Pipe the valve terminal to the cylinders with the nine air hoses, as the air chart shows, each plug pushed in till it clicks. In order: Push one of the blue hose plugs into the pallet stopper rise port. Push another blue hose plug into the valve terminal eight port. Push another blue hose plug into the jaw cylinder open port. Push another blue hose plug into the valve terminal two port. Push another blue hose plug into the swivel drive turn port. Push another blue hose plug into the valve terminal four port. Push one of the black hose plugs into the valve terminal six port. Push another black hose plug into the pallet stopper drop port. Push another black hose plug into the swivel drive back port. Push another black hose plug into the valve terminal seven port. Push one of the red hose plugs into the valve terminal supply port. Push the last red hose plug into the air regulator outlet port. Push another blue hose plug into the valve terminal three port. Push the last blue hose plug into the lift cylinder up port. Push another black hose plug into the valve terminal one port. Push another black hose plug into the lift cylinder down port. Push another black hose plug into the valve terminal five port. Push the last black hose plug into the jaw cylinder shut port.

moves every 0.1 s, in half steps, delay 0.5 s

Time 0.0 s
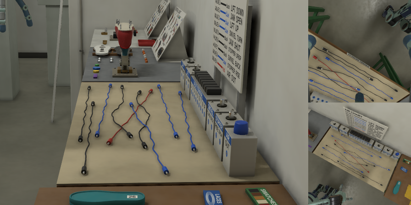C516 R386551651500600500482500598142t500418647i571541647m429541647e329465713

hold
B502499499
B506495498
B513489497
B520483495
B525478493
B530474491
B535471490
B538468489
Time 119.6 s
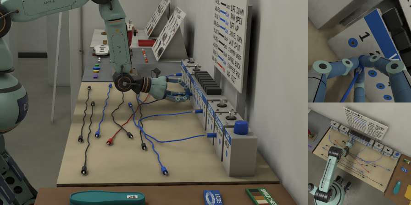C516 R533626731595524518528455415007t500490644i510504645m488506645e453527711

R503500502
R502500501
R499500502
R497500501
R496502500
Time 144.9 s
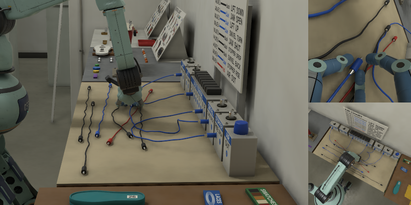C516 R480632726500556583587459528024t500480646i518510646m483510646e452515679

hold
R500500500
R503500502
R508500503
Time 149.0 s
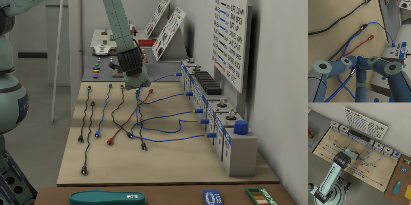C516 R490614734513553584573438528006t500487647i506503643m490509646e445502685

R559468537502500478500
R554474541502500478500
R556488547502500478500
R558500551502502478500
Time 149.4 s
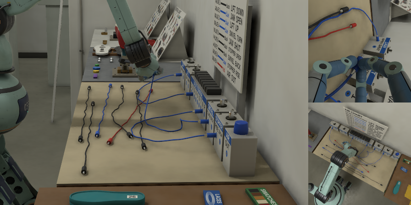C516 R503606743522549585559424528006t500487647i506503643m490509646e444501689

R554510553501502479500
R549516550500500481500
R544524535501500484500
R539530517502502489500
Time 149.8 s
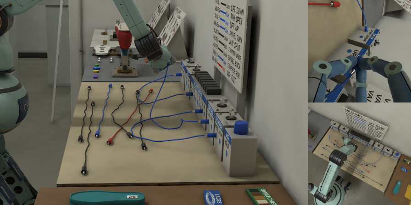C516 R516599751529543585546415527006t500487647i506503643m490509646e446504694

R526526504502502494500
R514516500500500496500
R506508499
hold
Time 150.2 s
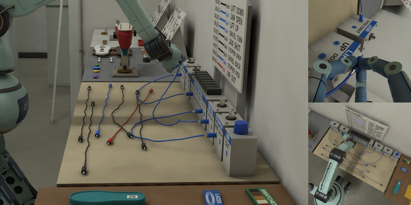C516 R526601761534539586534410527006t500487647i506503643m490509646e449510699

R498500499500502500500
hold
R500500500
hold
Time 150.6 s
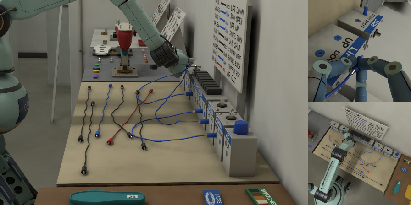C516 R533606764536536586528408526006t500487647i506503643m490509646e453519700

R503506499
R504510500
R507510500
R509510501
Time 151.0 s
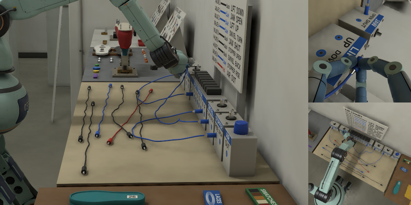C516 R533606763537536586528408526006t500487647i506503643m490509646e453519700

R508508503
R506506502
R509508501
R512512503i499500500m501493498
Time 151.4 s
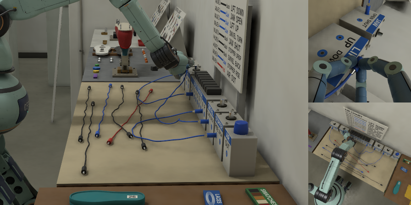C516 R533608763537536586528408526006t500487647i506503643m490509646e453520700

R515514502
R502500501i496500499m497492500
Rm499493500
Ri497499499
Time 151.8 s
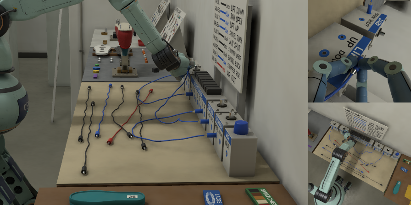C516 R534609764537536586528408526006t500487646i507503643m492510645e454522700

Ri499499500m502494498
hold
hold
hold
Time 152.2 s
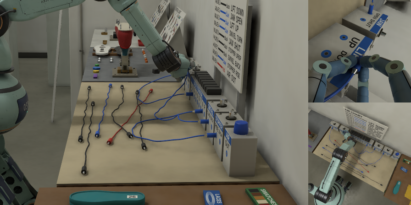C516 R534609763537536586528408526007t500486647i509504644m494510644e454523700

hold
R503502502
R506502502t500505498i501500500m500495499
R508504503t500504498i502500501m499496500
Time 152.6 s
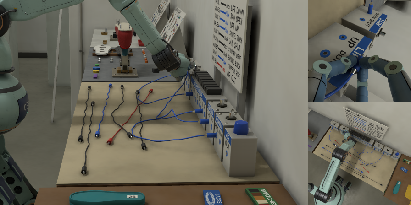C516 R534609764537536586528408526007t500486647i508504644m494510644e454522700

R508504503
R509504501
R509506501t500504498m496497501
R511506502
R511506502
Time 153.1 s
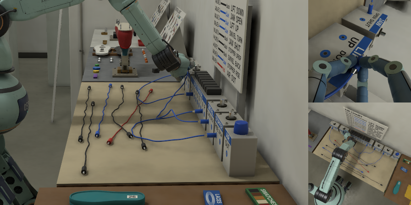C516 R534609764537536586528408526007t500486647i508503644m494510644e454522700

Ri497501499
Rt500503499i496502499m500497500
Ri495502499
hold
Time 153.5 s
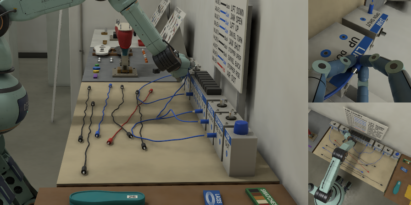C516 R535610764537536586528408526010t500485647i512503646m495510644e455524700

Rt500504498i492500497m503497498
Rt500510495i485497493m510494494
R503500502t500516492i478493488m517491489
Rt500518491i476492486m519489487
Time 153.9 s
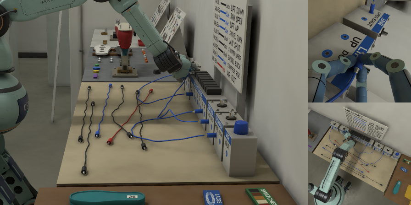C516 R536610764537536586528408526012t500485647i514503646m491509645e455524700

Ri475492485
R504498500t500515492
R502496501i476493486m515487488
Rt500515492
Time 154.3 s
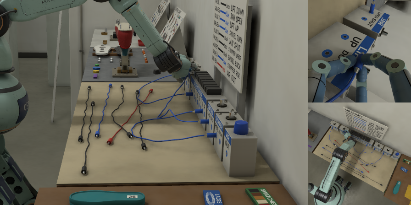C516 R536610764537536586528408526011t500485647i514503646m492509645e455524700

R500496500i475493485
R500494500
R498494499
R494492498
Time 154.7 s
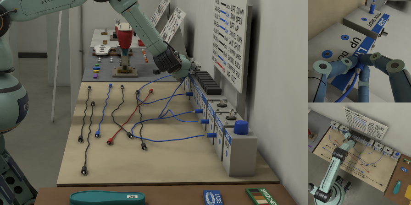C516 R535610764537536586529408526009t500487646i513503645m497511644e455524700

R489490498
Ri482491488m510486491
Rt500510495i488496493m505488495
Rt500511494i486495492m507487493
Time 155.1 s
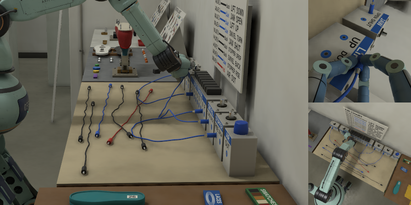C516 R535610764537536586528408526008t500487646i512503645m497511644e454523700

Rt500500502i501504504m493496505
hold
Rt500502501i499503503m495496504
Rt500504500i496500501m499495501
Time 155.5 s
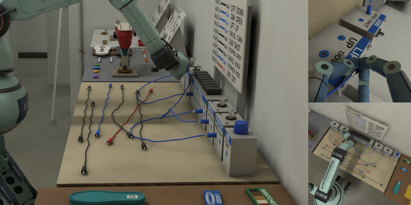C516 R534608764537536586528408526000t500492644i506500642m500508641e454521700

Rt500505500i495499500m501494501
Rt500502499i496499498m500495499
Rt500509495i487493492m509489493
Rt500516490i479489485m518485486
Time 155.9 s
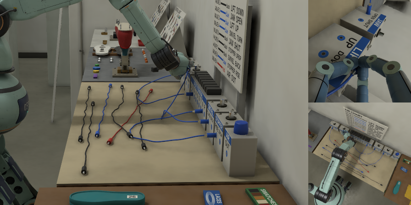C516 R533608764537536586528408526002t500491646i508502646m496508645e453521700

Rt500519489i476487483m521484484
Ri476488483
Rm519486485
hold
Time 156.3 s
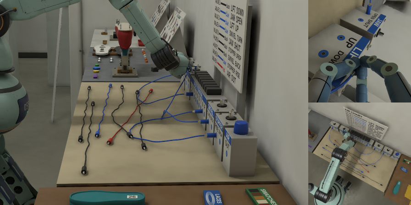C516 R534608764537536586528408526000t500493647i507503647m495507647e453521700

hold
Rt500515491i479490485m516487487
R503500499t500508496i487495493m508492494
Rt500496499i501502498m495499499
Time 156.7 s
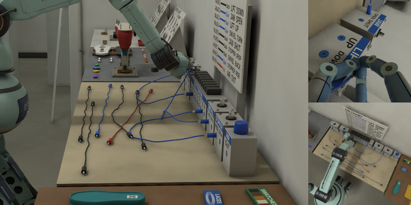C516 R534608764537536586528408526000t500494646i507502647m497505646e454521700

R504498498t500495501i502503500m494500501
Rt500492500i506505500m491502501
R503500499t500496501i503503501m495501501
R503500499t500493500i506504500m493504500
R503498499t500497500i502502500m497502500
